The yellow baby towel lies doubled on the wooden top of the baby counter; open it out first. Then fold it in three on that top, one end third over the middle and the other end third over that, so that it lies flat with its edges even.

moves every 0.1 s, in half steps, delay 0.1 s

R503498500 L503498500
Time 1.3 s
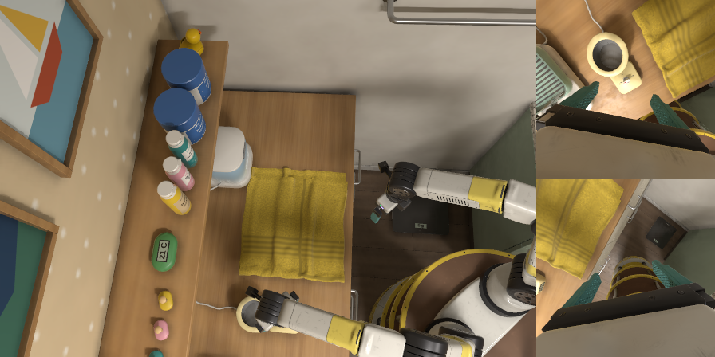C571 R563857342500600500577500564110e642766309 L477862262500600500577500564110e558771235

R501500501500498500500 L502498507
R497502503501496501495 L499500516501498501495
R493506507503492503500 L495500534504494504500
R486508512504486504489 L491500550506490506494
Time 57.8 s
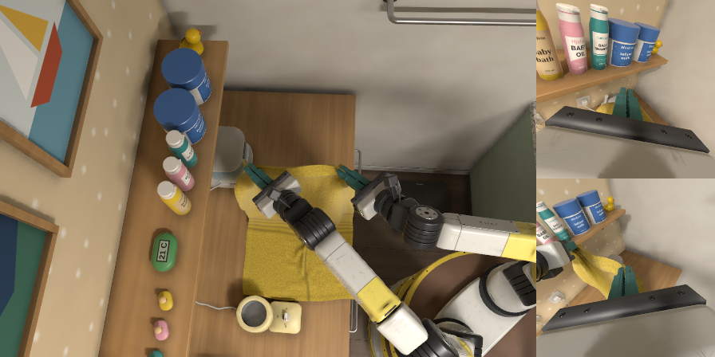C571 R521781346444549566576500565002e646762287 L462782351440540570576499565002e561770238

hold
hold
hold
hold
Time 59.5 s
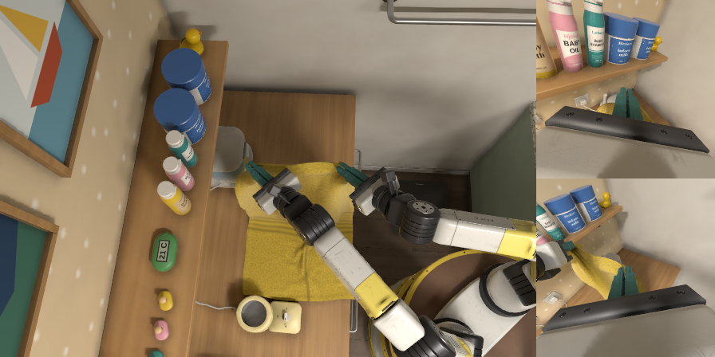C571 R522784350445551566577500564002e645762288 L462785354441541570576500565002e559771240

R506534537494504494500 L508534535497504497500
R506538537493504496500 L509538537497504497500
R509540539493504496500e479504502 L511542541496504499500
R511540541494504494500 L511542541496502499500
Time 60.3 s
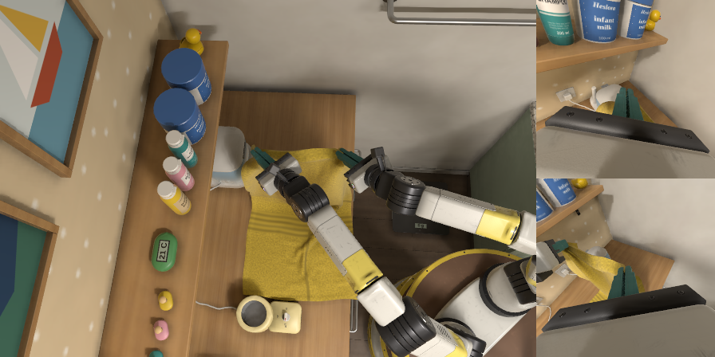C571 R523801367453561564581500559002e638764291 L464802371447547570579500561002e552777252

R509540539494504497500 L509538542497502497500
R509540539494504497500 L509538542
R508538541 L508536544497500500500
R508534544497502497500 L509534545
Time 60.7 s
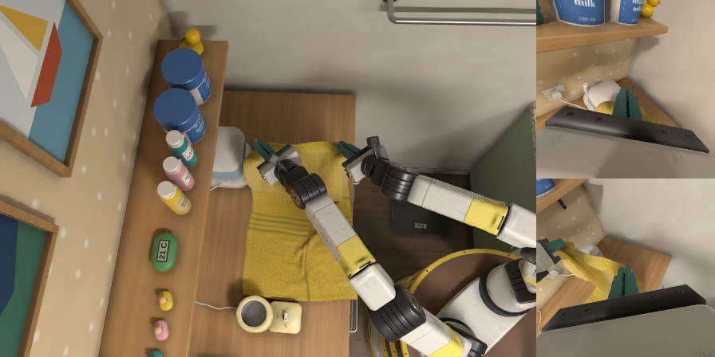C571 R524811377457565563582500557002e633765294 L465812381448549570580499560002e549781259

R509534545497504497500 L509534545
R507534545496504499500 L509534545500500500500
R507534545496504499500 L509534545
R508534544 L508534544499502499500
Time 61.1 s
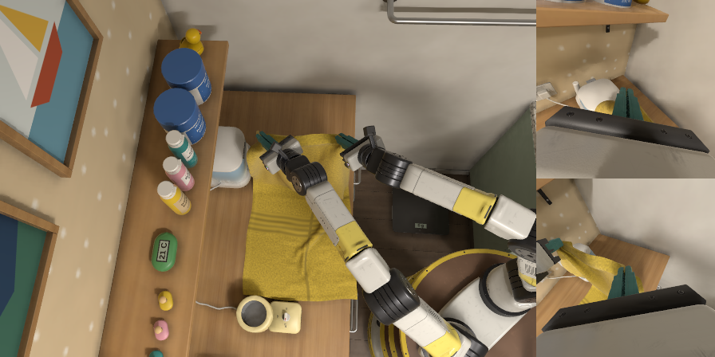C571 R525819387459567562584500555002e628767298 L466820391448550569580500560002e548785269

R508534541497502497500 L509536542
R508538541497504497500 L508538538
R506542539496504499500 L508542538500500500500
R506548531494504497500 L506548531499500499500
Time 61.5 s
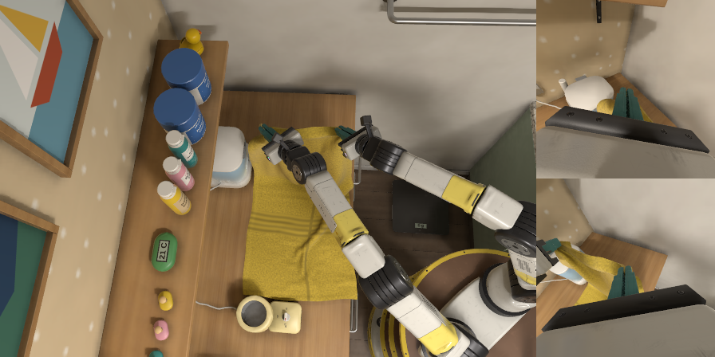C571 R526827397462569561585500553002e623770304 L467828401449551569581500559002e546791277

R507550521494506497500 L505550524496502499500
R504552501494504497500 L501550501496502499500
R502552483494504497500 L500548480496502496500e479512491
R499548466494504497500 L501544465496504496500
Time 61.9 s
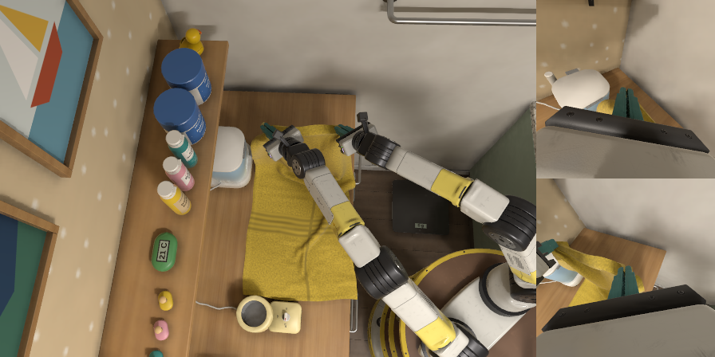C571 R526839401466573559586500550002e619773307 L467840406450554568581500559002e545796282

R496544458494504497500 L498542456494504497500
R499540458493504496500 L499538455494504497500
R501538456493504496500 L499538455494504494500
R499538455494504497500 L498538456493504496500
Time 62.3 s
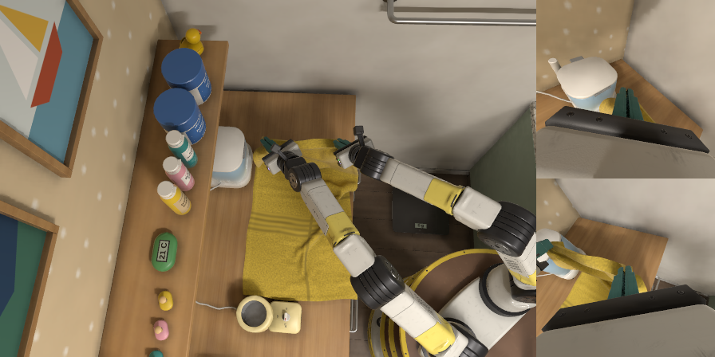C571 R526849393469576557588500548002e616774304 L466850398454557567582500557002e542794276

R498538453494502497500 L498536453493504496500
R501538453494502497500 L499536452496504496500
R501538456494502497500 L501538453496504496500
R502544463494504497500 L501544462494504497500
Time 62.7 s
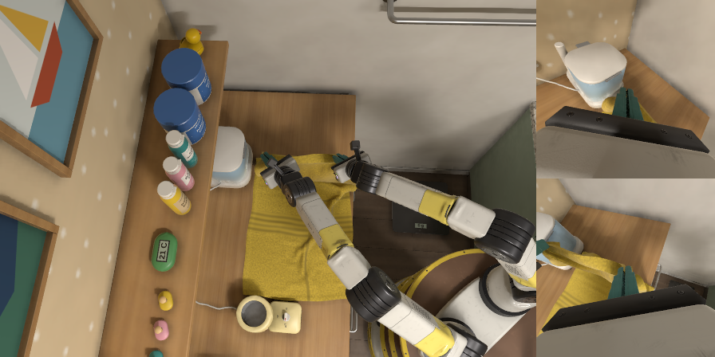C571 R525858384472579554589500546002e614775300 L465858387457562566584500554002e538793268

R504552476494504497500 L502550477496502499500
R504552499 L506552500496500499500
R506548520497502500500 L507548521
R508546532496504499500 L506544534499500499500
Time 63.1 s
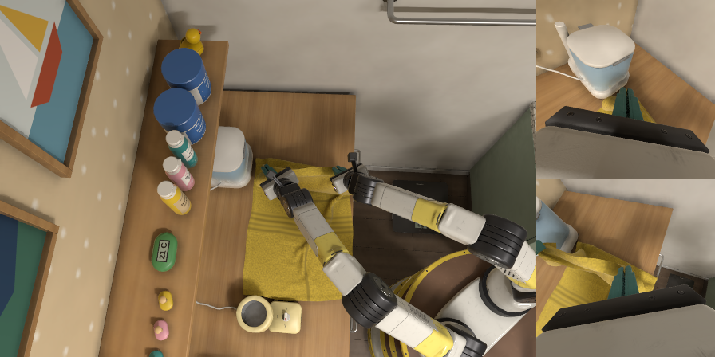C571 R525869379475582552590500544002e609777298 L465869382460565565585500553002e536795267

R506540539 L505542538
R506536542499502499500 L505538541
R508534544 L509534545
R509534542499502501500 L509534542
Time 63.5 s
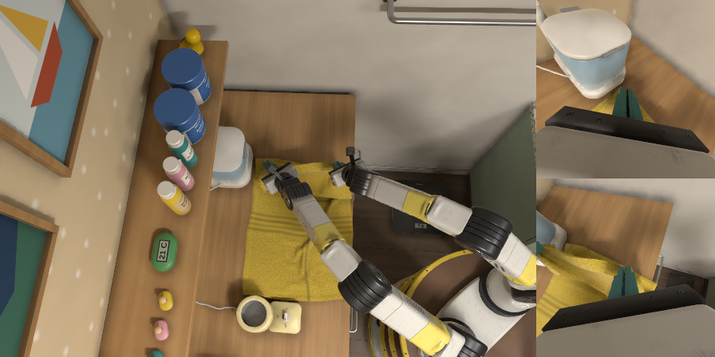C571 R526879387477583551591499542002e604782304 L466879391460566564585499553002e535801276

R509534542 L509536542499500501500
R508536541 L511536541
R508538541 L509536539
R508538541 L506536539
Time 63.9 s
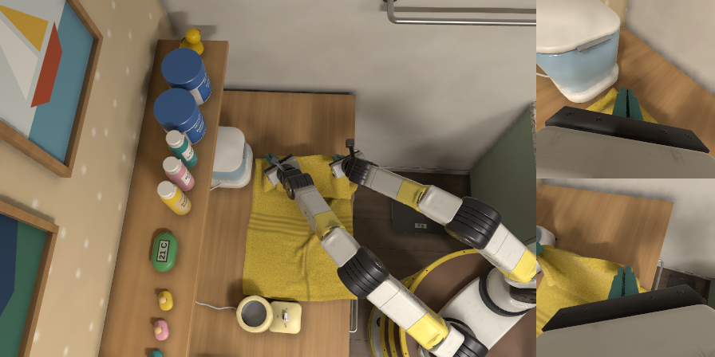C571 R527887397477583550591500541002e601787312 L467888401460566564585500553002e535809286

R506538539 L506538539
R505538538 L506540539
R506538539 L508538541
R508538538 L506536539501500501500
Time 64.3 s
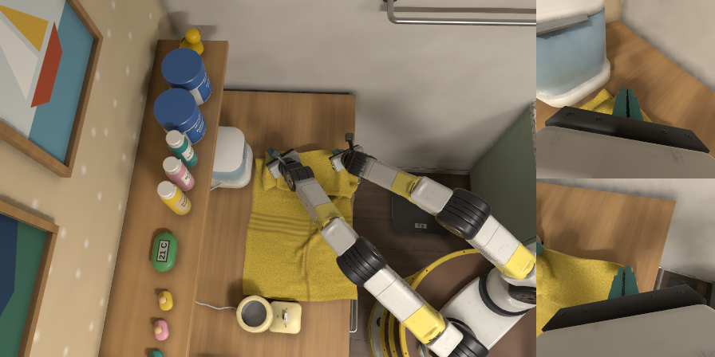C571 R527896406477583550591500541002e598793319 L468897410460566564585500553002e536819294

R506534534 L508534538
R506528531 L505530532503500500500
R505524530 L503524525
R503520523 L503518520501500501500
